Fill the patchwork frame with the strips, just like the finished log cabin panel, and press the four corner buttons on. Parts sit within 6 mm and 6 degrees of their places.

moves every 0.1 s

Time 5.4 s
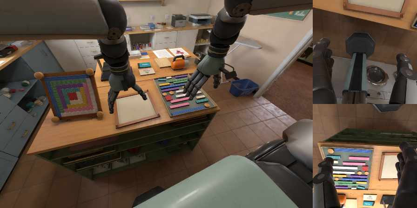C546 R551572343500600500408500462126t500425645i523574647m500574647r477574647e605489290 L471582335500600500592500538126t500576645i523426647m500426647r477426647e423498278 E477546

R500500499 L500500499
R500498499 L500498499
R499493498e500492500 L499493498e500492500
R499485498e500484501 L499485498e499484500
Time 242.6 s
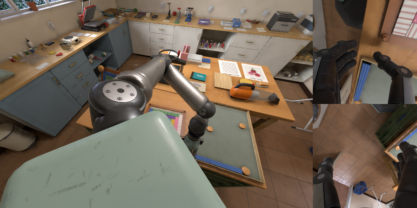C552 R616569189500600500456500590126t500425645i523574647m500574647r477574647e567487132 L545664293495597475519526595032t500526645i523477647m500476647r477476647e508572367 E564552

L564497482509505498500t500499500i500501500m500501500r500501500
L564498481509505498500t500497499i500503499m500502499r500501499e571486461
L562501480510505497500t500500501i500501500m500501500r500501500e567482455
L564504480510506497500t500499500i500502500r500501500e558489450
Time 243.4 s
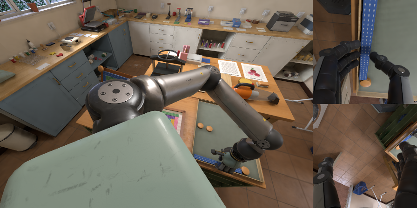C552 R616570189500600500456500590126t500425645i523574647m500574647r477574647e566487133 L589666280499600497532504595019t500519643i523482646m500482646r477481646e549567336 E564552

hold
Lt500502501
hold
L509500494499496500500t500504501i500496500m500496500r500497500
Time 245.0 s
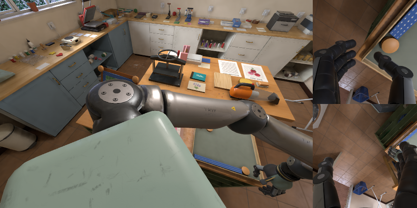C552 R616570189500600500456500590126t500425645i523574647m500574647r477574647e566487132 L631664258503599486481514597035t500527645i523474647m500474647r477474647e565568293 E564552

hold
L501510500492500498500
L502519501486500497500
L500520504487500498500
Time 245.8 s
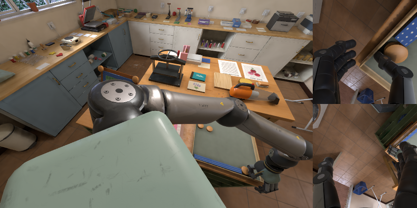C552 R616570189500600500456500590126t500425645i523574647m500574647r477574647e566487133 L631672259506595470482531593035t500527645i523474647m500474647r477474647e561575303 E564552

L497500511
L499500515
L500499515
L500499516
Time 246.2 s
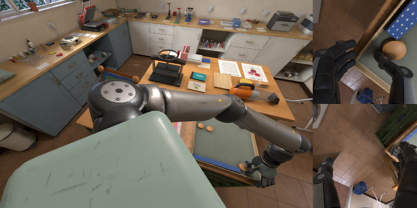C552 R616570189500600500456500590126t500425645i523574647m500574647r477574647e566487132 L631672265506595470482531593035t500527645i523474647m500474647r477474647e561574306 E564552

L499500514500501500500
L495501504500508500500
L491501494500515500500
L488500489500518500500
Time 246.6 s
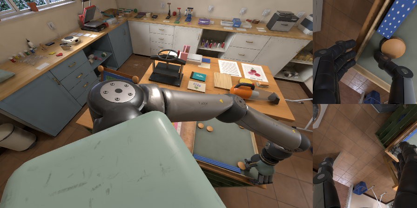C552 R616570189500600500456500590126t500425645i523574647m500574647r477574647e566487132 L629672266502595469496531595035t500527645i523474647m500474647r477474647e561574305 E564552

L486500490500518500500
L483500493500518500500
L482500497500517500500
L488500500500511500500
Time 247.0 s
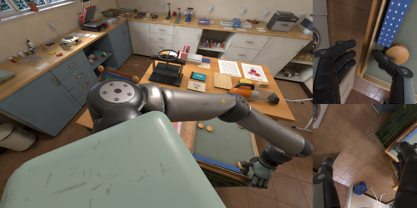C552 R616570189500600500456500590126t500425645i523574647m500574647r477574647e566487133 L623672263495595470518531593035t500527645i523474647m500474647r477474647e562572305 E564552

hold
hold
hold
L492500501500504500500
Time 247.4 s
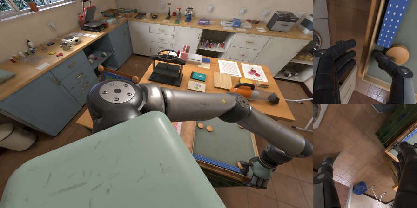C552 R616570189500600500456500590126t500425645i523574647m500574647r477574647e566487133 L622672263493595470522531593035t500527645i523474647m500474647r477474647e562572305 E564552

L485499502500507500500
L484499504500505500500
L487500506
L494500509
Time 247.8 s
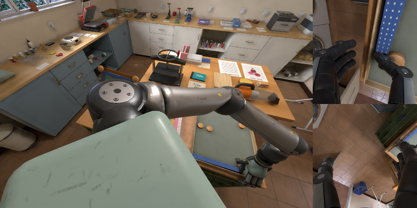C552 R616570189500600500456500590126t500425645i523574647m500574647r477574647e566487132 L616672265491595471527531591035t500527645i523474647m500474647r477474647e561571311 E564552

L499500512
L502501514
L502501514t500500501
L503501515
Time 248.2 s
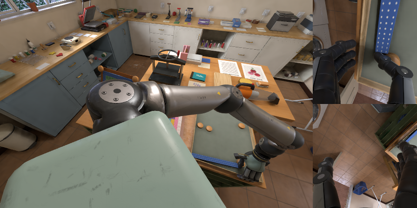C552 R616570189500600500456500590126t500425645i523574647m500574647r477574647e566487132 L617672270491595470527531591035t500527645i523474647m500474647r477474647e560571313 E564552

L503501516
L502500515
L502500514
L500500509
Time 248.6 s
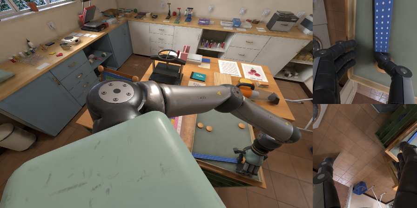C552 R616570189500600500456500590126t500425645i523574647m500574647r477574647e566487132 L619672277491595470527531591034t500526645i523474647m500474647r477474647e560570313 E564552

L500501503t500501500
L502501499
L504500497t500502500
L503495498t500501500
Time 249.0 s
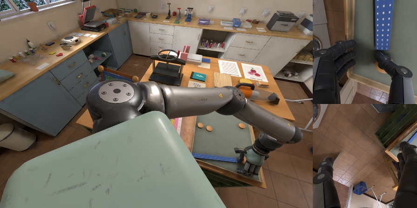C552 R616570189500600500456500590126t500425645i523574647m500574647r477574647e566487132 L621672276491595470527531591035t500527645i523474647m500474647r477474647e561570311 E564552

L501489500
L500483500t500499500
L499481500
L498487500
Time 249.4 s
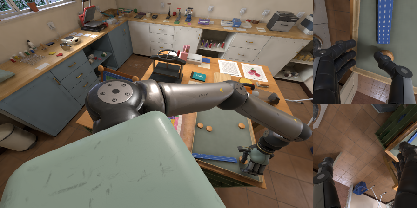C552 R616570189500600500456500590126t500425645i523574647m500574647r477574647e566487132 L621664276491595471527531591035t500527645i523474647m500474647r477474647e561566313 E564552

hold
hold
hold
L480501507504497499500t500499500i500501500m500501500r500501500
L462500514508495498500
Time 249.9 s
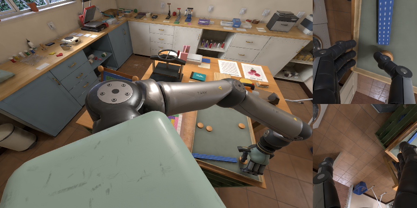C552 R616570189500600500456500590126t500425645i523574647m500574647r477574647e566487133 L618664277492596473526528592035t500527645i523474647m500474647r477474647e559566319 E564552

L454497517510493497500
L452497516511492497500r500501500
L451501514512492498500
L451505513512493499500e484499522
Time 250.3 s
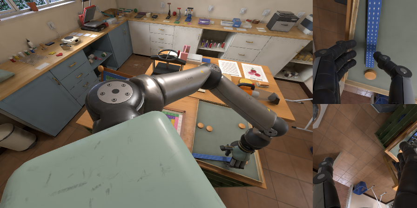C552 R616569189500600500456500590126t500425645i523574647m500574647r477574647e566487132 L599664285499599489516512598033t500526645i523475647m500475647r477475647e549565338 E564552

L464505510509495499500e491499512
L484502505e497497505
Le500500500
hold
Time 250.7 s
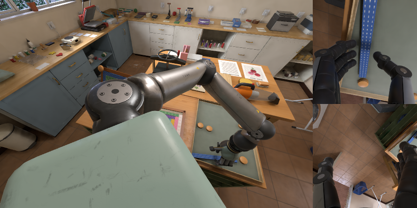C552 R616569189500600500456500590126t500425645i523574647m500574647r477574647e566487132 L589664288500600496511503599033t500526645i523475647m500475647r477475647e546565342 E564552

L499501499
hold
L499507500
L499516500
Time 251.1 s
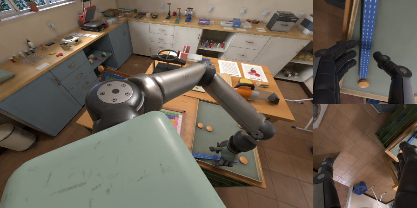C552 R616570189500600500456500590126t500425645i523574647m500574647r477574647e566487132 L589665288500600496511504599033t500526645i523475647m500475647r477475647e546566341 E564552

L499518499
L499513499500501500500
L498510500
L499508501500500500500
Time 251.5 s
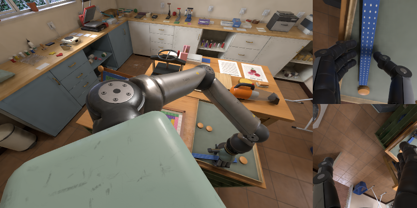C552 R616570189500600500456500590126t500425645i523574647m500574647r477574647e566487132 L589672287500600496512504599033t500526645i523475647m500475647r477475647e546569340 E564552

L499508501
L499509501
L499507500
hold
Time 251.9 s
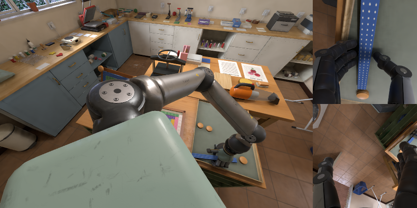C552 R616570189500600500456500590126t500425645i523574647m500574647r477574647e566487132 L589675288500600497512503599033t500526645i523476646m500475647r477475647e546571339 E564552

hold
Lt500497500i500502500m500503500r500503500
Lt500495500i500505500m500505500r500505500
L498501499m500505500r500505500
L498497499t500495500i500505500m500505500r500505500
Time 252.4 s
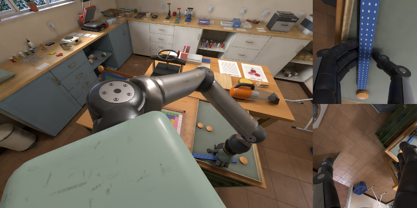C552 R616570189500600500456500590126t500425645i523574647m500574647r477574647e566487132 L589675288500600497512503599027t500523645i523479646m500479647r477479647e546571339 E564552

L498489499t500495500i500505500m500505500r500505500
L498474499t500499500i500505500m500505500r500505500
L498467500t500497499i500501500m500501500r500501500
L498478501t500493498i500502499m500502499r500502499
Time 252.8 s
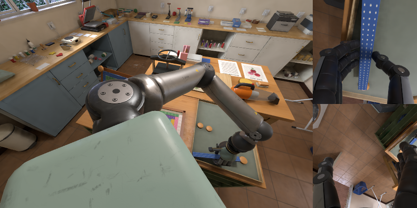C552 R616570189500600500456500590126t500425645i523574647m500574647r477574647e566487132 L589665288500600496512504599023t500523646i523482647m500482647r477482647e546566342 E564552

Lt500488496i500503498m500503498r500503498
Lt500487495i500505498m500505498r500505498
Li500506498m500506498r500506498
L495500506r500507498e497495505
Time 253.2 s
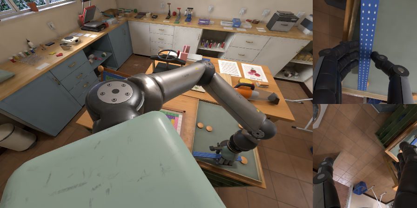C552 R616570189500600500456500590126t500425645i523574647m500574647r477574647e566487132 L589664288500600496512504599021t500520645i523481647m500481647r477482647e546565342 E564552

L482497525500501500500t500489496m500507498
L469494544500502499500
L463495552499502499500
L462496551499502499500
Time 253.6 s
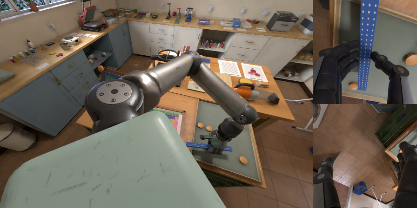C552 R616570189500600500456500590126t500425645i523574647m500574647r477574647e566487132 L578661303500600496514504599021t500520645i523481647m500482647r477482647e533562356 E564552

L461496550500502499500e448489535
L461497548500502499500
L463499549499502500500
L463502551499502500500
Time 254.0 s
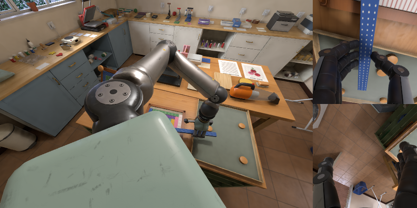C552 R616569189500600500456500590126t500425645i523574647m500574647r477574647e566487132 L564660322502600495517504599021t500520645i523481647m500482647r477482647e508558370 E564552

L463503550500502499500
L462502550500502499500e444494510
L463502550500502500500e448493506
L463502549500502500500e451495502
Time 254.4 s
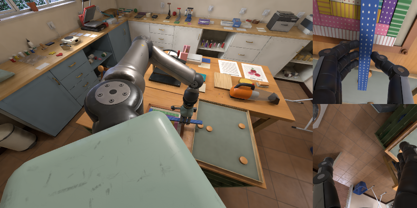C552 R616569189500600500456500590126t500425645i523574647m500574647r477574647e566487132 L548661344503600494520505598021t500520645i523481647m500482647r477482647e484556374 E564552

L462503549e452497499
L462503550500502499500e453497496
L463503550e460495495
L467503544500502499500
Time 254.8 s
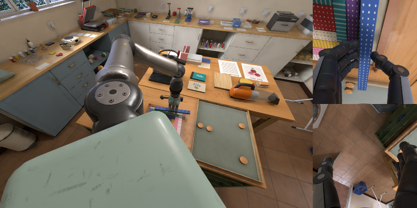C552 R616570189500600500456500590126t500425645i523574647m500574647r477574647e567487132 L530662369503600494523506597021t500520645i523481647m500482647r477482647e465554373 E564552

L481501525
hold
hold
hold
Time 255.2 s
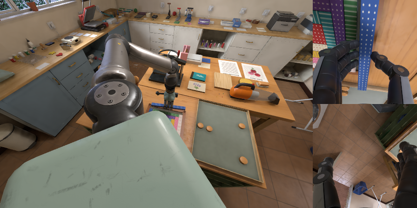C552 R616569189500600500456500590126t500425645i523574647m500574647r477574647e567487132 L526662376504600493524506597021t500520645i523481647m500482647r477482647e460554372 E564552

hold
L500509500
L501516500
L500516499
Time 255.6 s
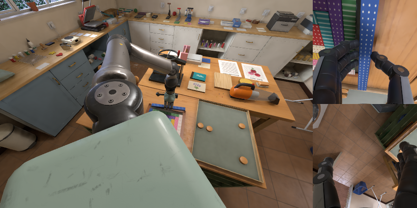C552 R616569189500600500456500590126t500425645i523574647m500574647r477574647e567487132 L526665376504600493524505597021t500520645i523481647m500482647r477482647e462554373 E564552

L499511499
L499507498
L499504497
L498502494
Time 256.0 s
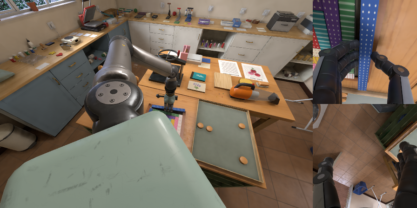C552 R616569189500600500456500590126t500425645i523574647m500574647r477574647e567487132 L526669375504600493524505597021t500520645i523481647m500482647r477482647e463555373 E564552

L498501493
L498501496497500501500
L497503499493500502500
L495505501492500502500
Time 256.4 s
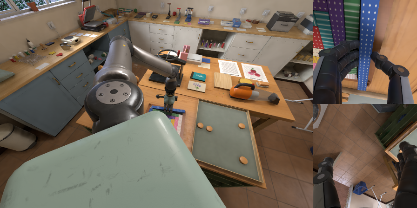C552 R616569189500600500456500590126t500425645i523574647m500574647r477574647e567487132 L526669374502599489524511597021t500520645i523482647m500482647r477482647e464556373 E564552

L494506502493501501500
L494504502495500501500
L495502501
L495501500500501500500
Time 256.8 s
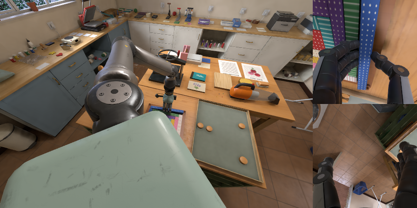C552 R616569189500600500456500590126t500425645i523574647m500574647r477574647e567487132 L524671375501598481524518595021t500520645i523482646m500482647r477482647e466556373 E564552

L494501500501502500500
hold
Lt500492498i500505499m500505499r500505499
Lt500497499i500502499m500502499r500502499
